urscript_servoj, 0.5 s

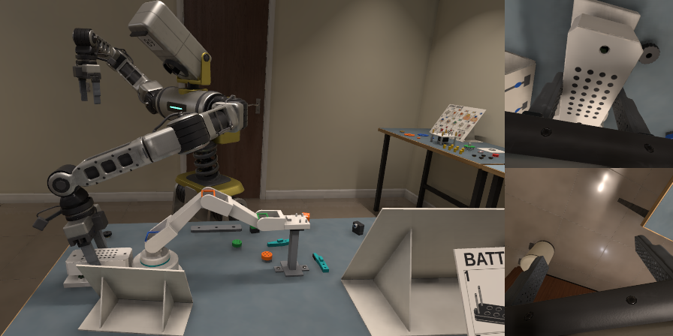R joints -10 119 45 119 -48 101 -132, 292 -279 382, 0 0 -100, 0 100 0, 110. L joints 89 31 -113 68 -82 84 -2, 501 252 55, -21 16 -96, -61 -79 0, 58. Torso joints 477. Base. Camera 767 1010 513, -69 -67 -28, -70 71 4
servoj([-0.1788, 2.0779, 0.7847, 2.0780, -0.8451, 1.7605, -2.3098]) # right
rq_move(0) # right
servoj([1.5563, 0.5399, -1.9658, 1.1894, -1.4348, 1.4600, -0.0272]) # left
rq_move(122) # left
set_torso([0.477])
set_base([0.000, 0.000, 0.0000])

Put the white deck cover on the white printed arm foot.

servoj([1.5318, 0.5302, -1.9691, 1.1698, -1.4434, 1.4389, -0.0322]) # left
rq_move(145) # left
set_base([0.000, 0.000, 0.0002])
